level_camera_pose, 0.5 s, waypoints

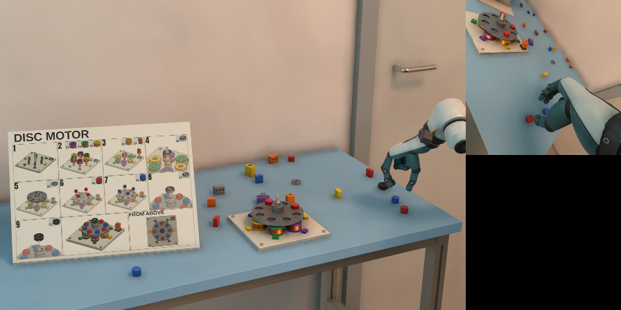R 420 699 1660, -1 100 1, -81 -2 59, 32, tips 15 23 125, 23 70 126, 6 70 125, -10 40 66, -22 39 59. Base. Camera 781, 0 35 94, 100 1 0
R605675665499600501419498559032t500500500i500500500m500500500r500500500l500500500 B500500500

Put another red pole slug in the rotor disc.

R610678665499600500420499560032
